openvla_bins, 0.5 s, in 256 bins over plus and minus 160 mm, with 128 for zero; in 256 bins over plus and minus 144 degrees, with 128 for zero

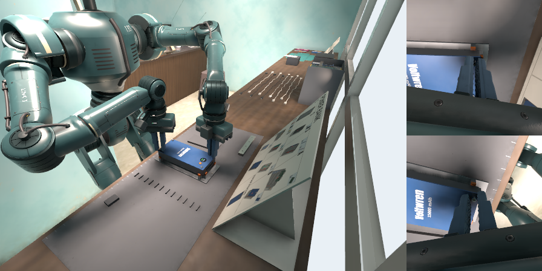R -149 38 673, -1 84 54, -100 -5 5, 12. L 31 56 648, -1 84 54, 74 37 -56, 5. Base. Camera 462, 2 -84 -54

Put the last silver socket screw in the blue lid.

128 128 128 129 81 97 28 128 128 127 127 174 158 0 128 128 128
